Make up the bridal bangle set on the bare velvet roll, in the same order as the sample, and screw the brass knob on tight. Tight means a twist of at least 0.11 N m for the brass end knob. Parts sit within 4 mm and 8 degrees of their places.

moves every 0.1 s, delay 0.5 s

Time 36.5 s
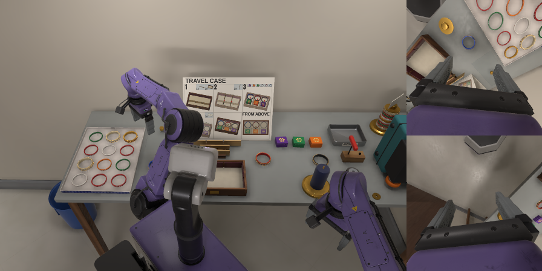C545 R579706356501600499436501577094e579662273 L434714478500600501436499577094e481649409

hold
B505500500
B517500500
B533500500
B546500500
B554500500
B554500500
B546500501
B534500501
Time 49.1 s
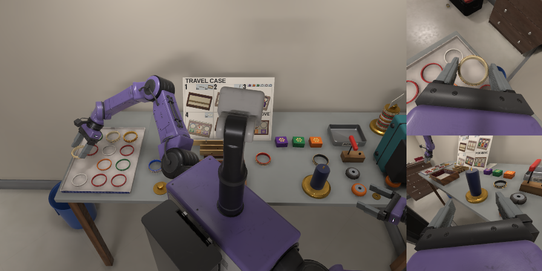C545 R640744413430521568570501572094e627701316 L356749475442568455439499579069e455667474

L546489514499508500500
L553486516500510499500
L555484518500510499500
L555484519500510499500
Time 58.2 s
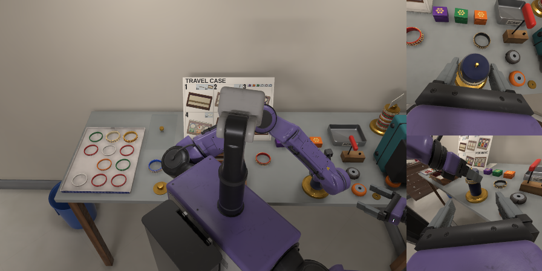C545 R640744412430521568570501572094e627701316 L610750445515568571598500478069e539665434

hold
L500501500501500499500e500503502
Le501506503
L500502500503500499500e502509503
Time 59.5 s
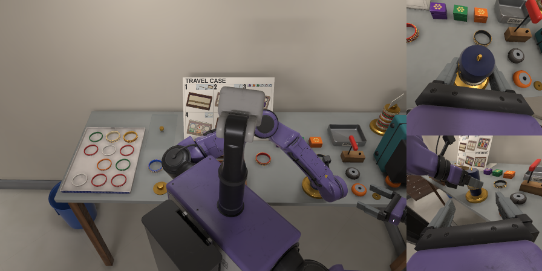C545 R640744412430521568570501571094e627701316 L610757445517564575598500479069e541673434

L501512500e501515504
L501509501e499514507
hold
hold
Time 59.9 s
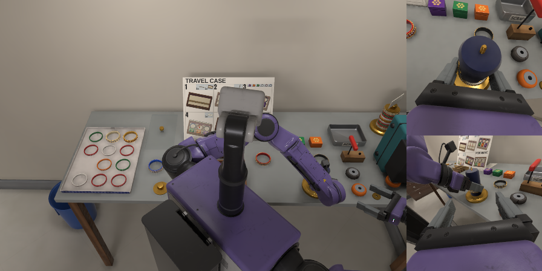C545 R640744412430521568570501572094e627701316 L610762445517563576598500479069e542678435

hold
hold
hold
hold
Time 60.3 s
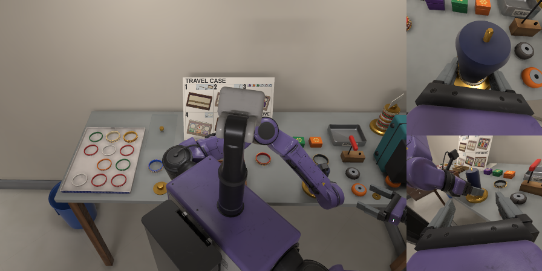C545 R640744412430521568570501572094e627701316 L611766445516563576598500479069e542682436

hold
hold
hold
L500502501500500500513
hold
L500501501
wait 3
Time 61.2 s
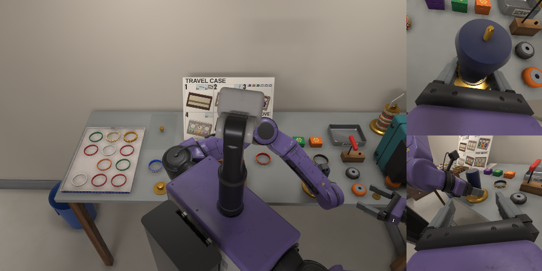C545 R640744412430521568570501572094e627701316 L611766445517563576598500479072e542683436

L500496499
L500490499
L500479499499500500500
L499468499e494479506
L498454499e490470508
L496442499e487465509
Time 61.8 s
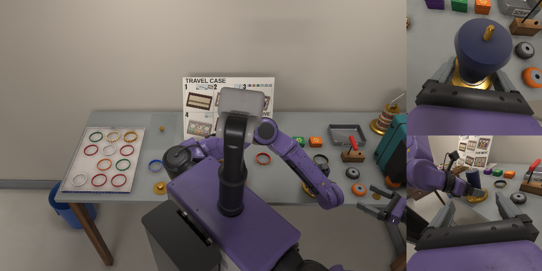C545 R640744412430521568570501572094e627701316 L611766445517563576598500478082e542682436

L497436501499499500500
L496437502
L485447511499495500500
L470460521500490500500e477469513
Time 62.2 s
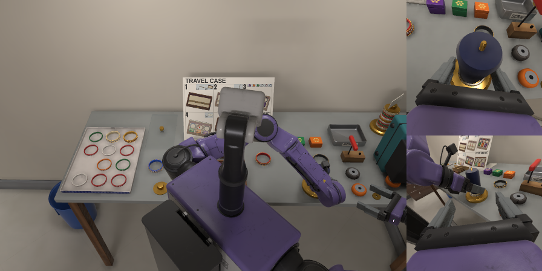C545 R640744412430520568570501572094e627701316 L611758445517563576598500478082e540676438

L456480531500486500500e476476518
L449496537501483501500e477482519
L445507540501482501500e478486519
L444510541501481501500e478488518
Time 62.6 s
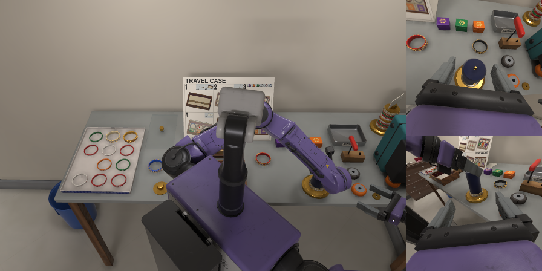C545 R640744412430520568570501572094e627701316 L609738445516564575598499479082e534663440

L443511540501481501500e477490518
L443510539501480501500e477491518
L443511538501480501500e477494518
L444511538501481501500e477495517
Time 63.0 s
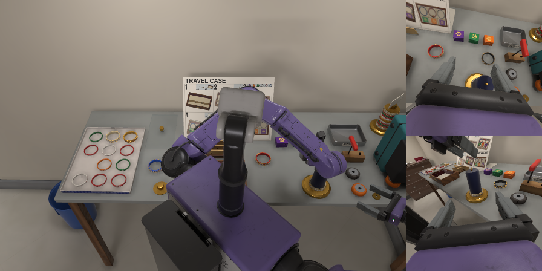C545 R640744412430520568570501572094e627701316 L597731453507564576600499491082e528656445

L445512538501481501500e477497517
L445511538501481501500e476497517
L443510537501481501500e474498517
L440509534501480500500e472497517
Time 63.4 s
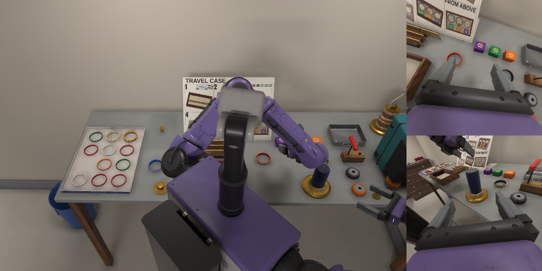C545 R640744412430520568570501572094e627701316 L576734468488563577599500516082e518652453

L437507527501480500500e470495514
L434506518500479500500e470494511
L432506511500479501500e469493509
L430506507500478501500e467493508
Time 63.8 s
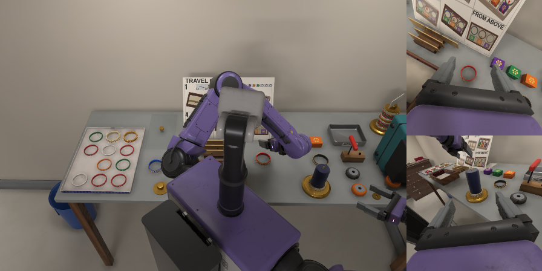C545 R640744412430520568570501572094e627701316 L560738479473563573594500534082e512651458

L429506507500478501500e465494508
L428506508500478501500e462496508
L429506508500478501500e460498507
L431505508500478501500e460499506
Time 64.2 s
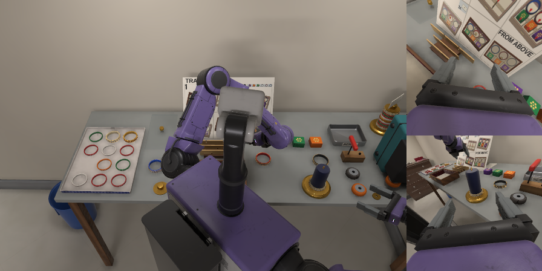C545 R640744412430521568570501572094e627701316 L536740489456562564582500557082e498649463

L433504507500478501500e459500503
L434503507500478501500e459500501
L432503505500478501500e457500498
L431503505501478501500e456500496
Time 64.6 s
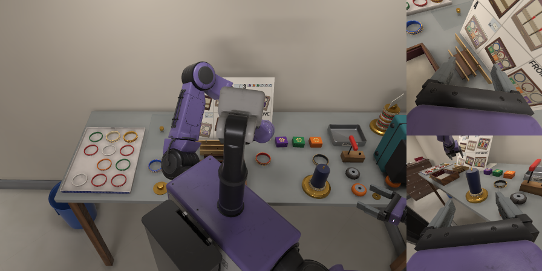C545 R640744412430520568570501572094e627701316 L512742491441562551566500575082e485647466

L432504505501479501500
L434505506500479501500
L435506503500479501500e478493490
L434505498500479500500e493484485
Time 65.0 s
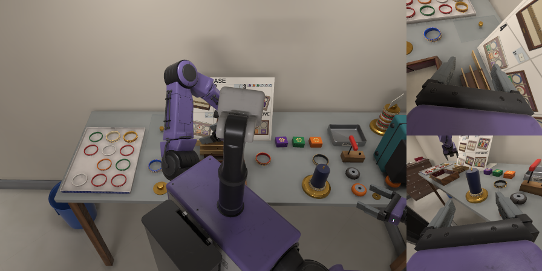C545 R640744412430520568570501572094e627701316 L493744493431562537547500588082e474647467

L434504488501481500500e506476481
L436501479501483499500e513473478
L438500471501484499500e517474479
L439500467501484499500e521478481
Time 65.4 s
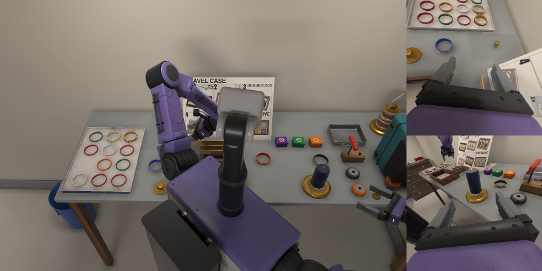C545 R640744412430520568570501572094e627701316 L467745495423562516521500598082e458647464

L440503465501484499500e524484487
L441505465501484499500e525491494
L442504467501484498500e524497500
L442503468500484498500e522502506
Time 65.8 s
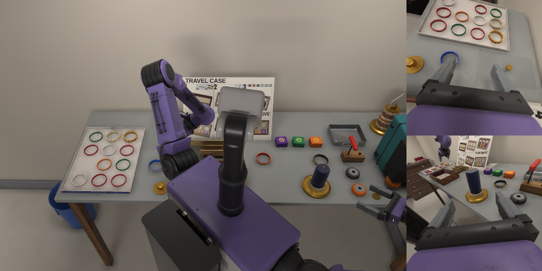C545 R640744412430520568570501572094e627701316 L446747491422563500499500600082e460639458

L442502469501484498500e518507510
L442502470501484499500e510512514
L441502469501485499500e499514515
L440502468501485499500e486515514
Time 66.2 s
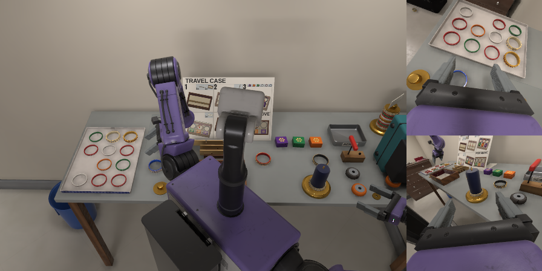C545 R640744412430521568570501572094e627701316 L428748480424564487483499599082e466635455

L441503467500485499500e477516514
L443505469501485499500e470518513
L447514473501486499500e465524514
L454524477501488499500e466532517
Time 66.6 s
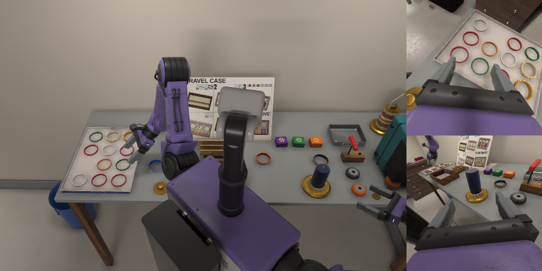C545 R640744412430521568570501572094e627701316 L406750468430566472462500593082e472638459

L468533484500492499500e473536519
L483536492e482535518
L494530498
L500521500
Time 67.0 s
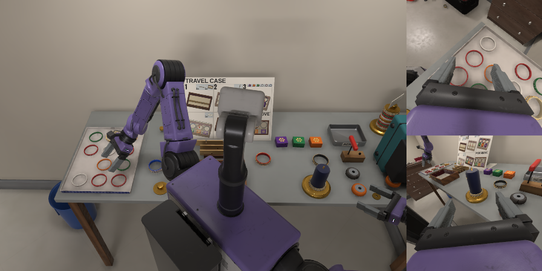C545 R640744412430521568570501572094e627701316 L387751457438567461446500584082e462644463

L501511500
hold
hold
hold
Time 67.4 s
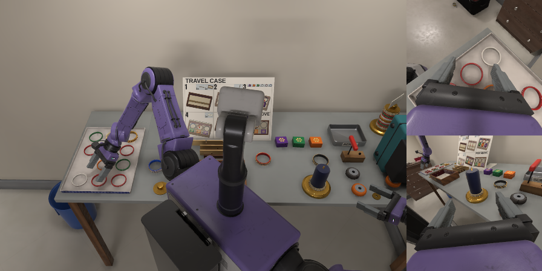C545 R640744412430521568570501572094e627701316 L377760452442568455439500579082e455653468

L501501500
L501501501
L501503501
L501505501
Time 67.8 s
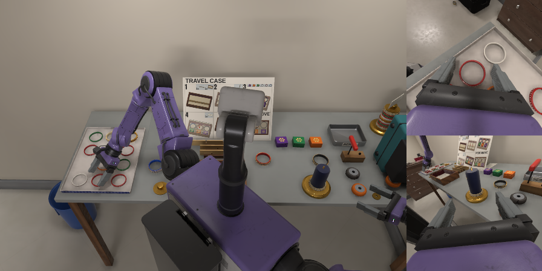C545 R640744412430521568570501572094e627701316 L377766452442568455439500579082e454658470

L501507500
L501507500
L501506500
hold
L500502500
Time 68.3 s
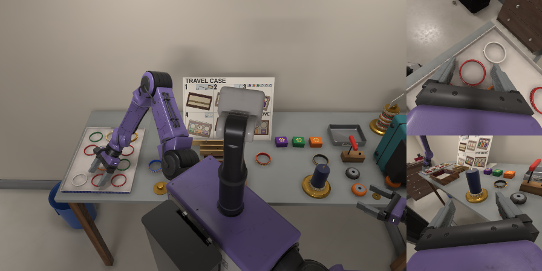C545 R640744412430521568570501572094e627701316 L377767452442568455439500579082e454658470

hold
hold
hold
L500499500500500500497
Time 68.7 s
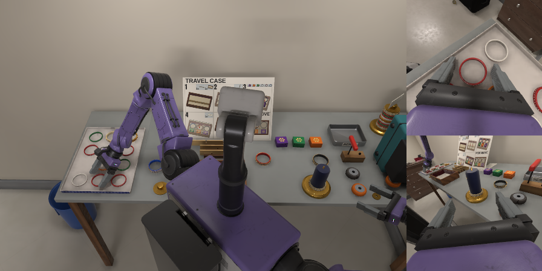C545 R640744412430521568570501572094e627701316 L377769452442568455439500579082e454660471

L500499500500500500496
hold
L500500500500500500497
hold
L500500500500500500497
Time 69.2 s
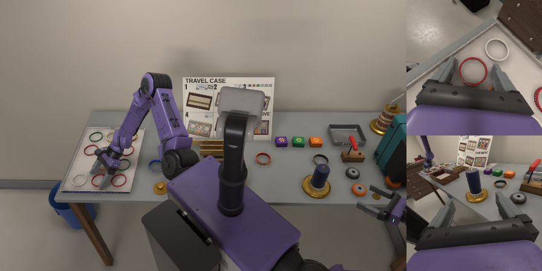C545 R640744412430521568570501572094e627701316 L377769452442568455439500579079e453660471

hold
L500500500500500500497
hold
L500500500500500500497
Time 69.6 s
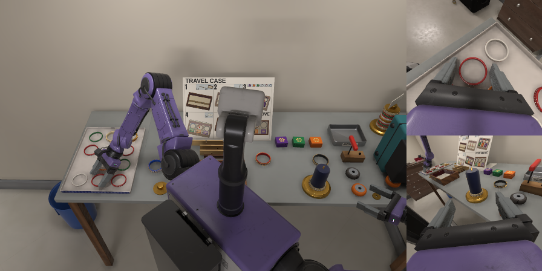C545 R640744412430521568570501572094e627701316 L377769452442568455439500579075e454660471

hold
hold
hold
hold
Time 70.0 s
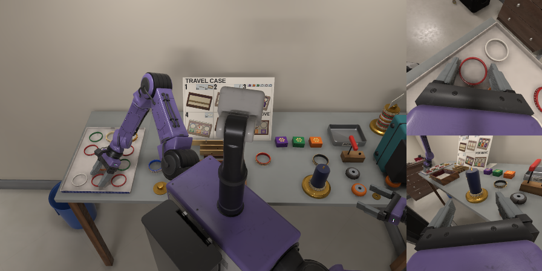C545 R640744412430521568570501572094e627701316 L377769452442568455439500579069e454660471

L500497500
L500492500
L500483501
R500500500 L501473501
L501462503
L504454505500501500500
L513454517500504500500
L524459529500507500500e526467480
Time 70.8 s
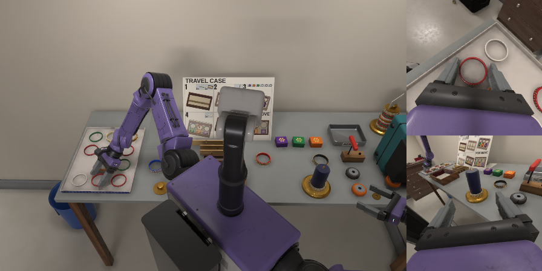C545 R640744412430521568570501572094e627701316 L377768452442568455439500579067e454659471

L534469540500509500500e528474484
L539477545500511500500e528481487
L541482548500512500500e528486490
L542483549500512500500e525489491
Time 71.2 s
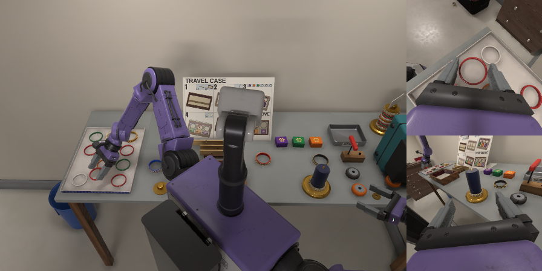C545 R640744413430521568570501572094e627701316 L378757453442568456439500580067e457651467

L543484549500512500500e523491491
L544485548500512500500e522493492
L546486546500513500500e522494492
L549486543500514500500e523493491
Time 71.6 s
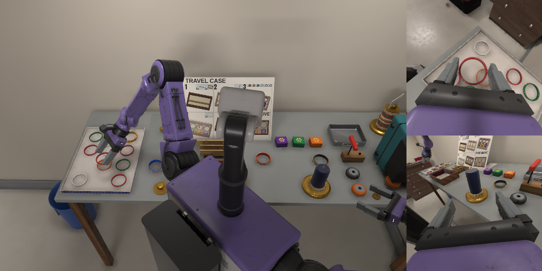C545 R640744412430521568570501572094e627701316 L389744467437568463449500586067e469640460

L553488535500516500500e525491487
L556490526500518500500
L559493518500519500500
L561494514500520500500
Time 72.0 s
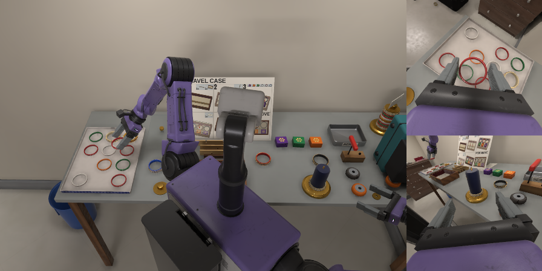C545 R640744412430521568570501572094e627701316 L403739484432568472462500593067e478637457

L562495512500520500500
L563495512500520500500
L564495513500520499500e521493477
L566495514500520499500e518494478
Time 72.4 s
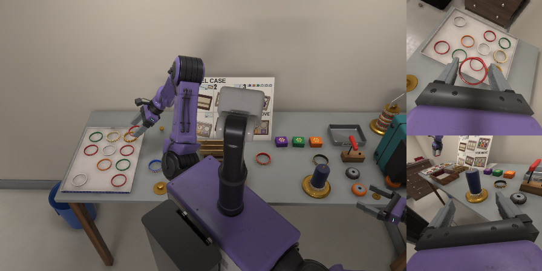C545 R640744413430521568570501572094e627701316 L422735495428568486481500598067e487634452

L567495510500520499500e517495477
L568496505500521500500e518496476
L567495501500521500500e516496475
L566495500499521500500e514496475
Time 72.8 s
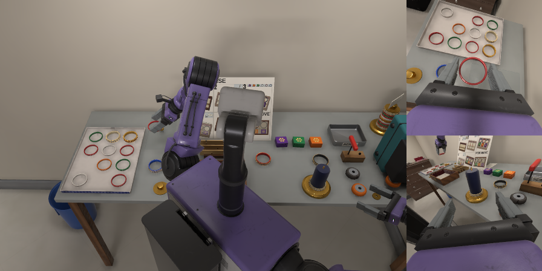C545 R640744412430521568570501572094e627701316 L443733500426568504504499600067e497631444

L567495499499520499500e513497477
L569495500499520499500e512499479
L570495500500520499500e511500481
L569496500500521499500e511501484
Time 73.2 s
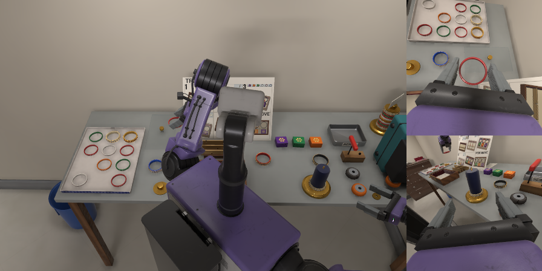C545 R640744413430521568570501572094e627701316 L463731503429568519525499597067e502630438

L568497500500521499500e511502487
L567499499500521499500e511503490
L568499496500521499500
L568499491500520500500e506503494
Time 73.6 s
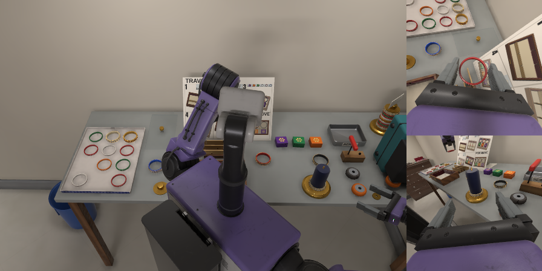C545 R640744412430521568570501572094e627701316 L486729503435568535548500588067e507629430

L566498482500519500500e501500497
L562498474500518499500e496498501
L558498467500517499500e497497497
L555499463500517499500e497498499
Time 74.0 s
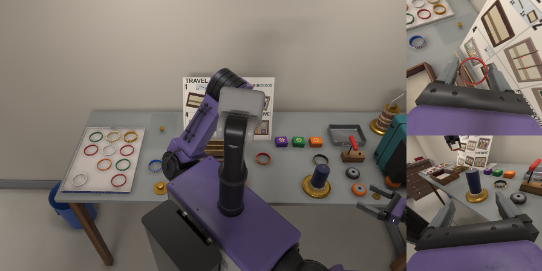C545 R640744412430521568570501572094e627701316 L512728503447568551570500572067e513630424

L554499461500517500500e501500498
L555499461500517500500e501502503
L556498461500516500500e506504503
L556498461499516500500e507506507
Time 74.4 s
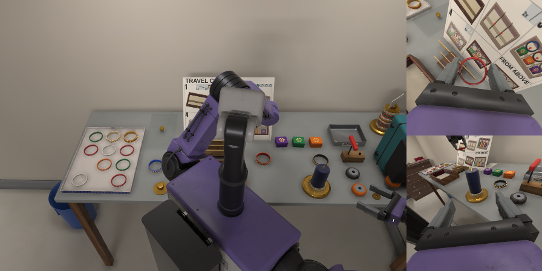C545 R640744412430521568570501572094e627701316 L534728497460568562584500554067e513630423

L556497461499516499500e510507503
L554497461500517499500e512508499
L553498461500517500500e513511503
L553498461500517500500e515512502
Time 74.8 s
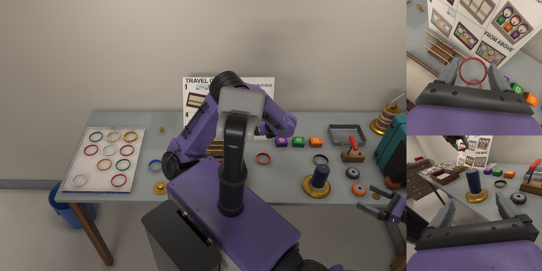C545 R640744412430521568570501572094e627701316 L550727486472568568592500539067e513631423

L554499462500517500500e518514501
L554500463500517499500e519517503
L555501461500517499500e521520503
L554503461499516499500e523525507
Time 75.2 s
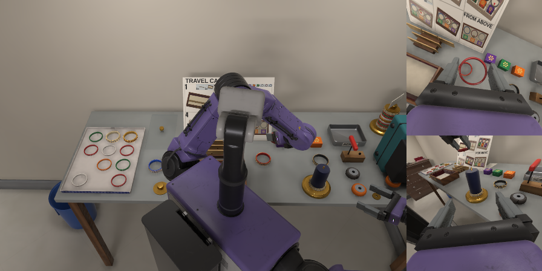C545 R640744412430521568570501572094e627701316 L572726471487568572598500518067e518634424

L550510464499515500500e524529507
L542517470500513500500e525533510
L529525481500509500500e521532513
L516528490500505499500e516529514
